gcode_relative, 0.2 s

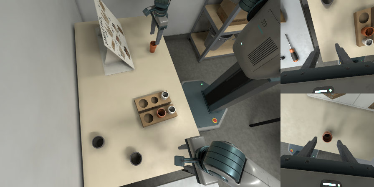R 535 -266 126, 0 0 -100, 17 -99 0, 76. L 556 414 177, 0 0 -100, 3 -100 0, 61. Camera 765 365 779, -12 -38 -92, -99 15 6

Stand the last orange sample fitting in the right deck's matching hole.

T1 G91 G1 X0.1 Y0.1 Z-9.8
